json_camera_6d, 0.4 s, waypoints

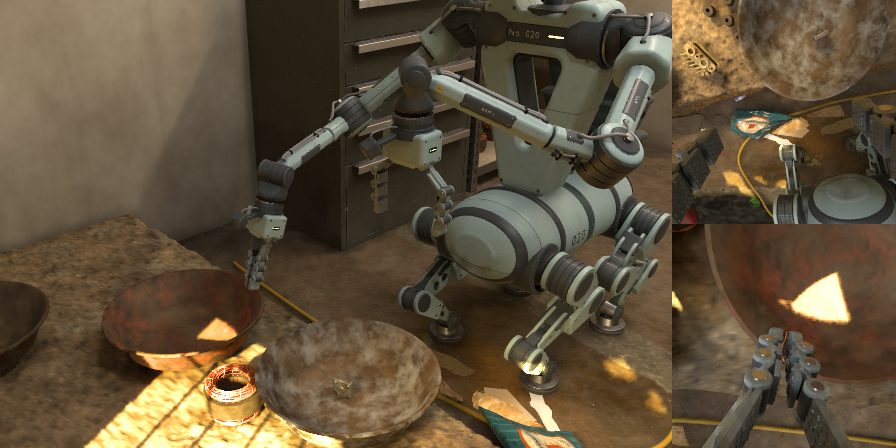R -183 125 1448, -23 95 23, -62 -33 72, 4. L 121 -3 1091, 1 91 42, -68 -30 67, 116. Camera 1025, -1 -91 -42
{"right": {"position": [-0.183, 0.125, 1.448], "rotation": [-0.753, -0.018, -0.657, -0.617, -0.326, 0.716], "gripper": 0.004}, "left": {"position": [0.121, -0.003, 1.091], "rotation": [-0.732, 0.298, -0.613, -0.681, -0.302, 0.667], "gripper": 0.116}}

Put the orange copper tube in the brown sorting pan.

{"right": {"position": [-0.247, 0.145, 1.466], "rotation": [-0.778, -0.134, -0.614, -0.543, -0.350, 0.764], "gripper": 0.000}, "left": {"position": [0.121, -0.002, 1.091], "rotation": [-0.732, 0.298, -0.613, -0.681, -0.302, 0.667], "gripper": 0.116}}
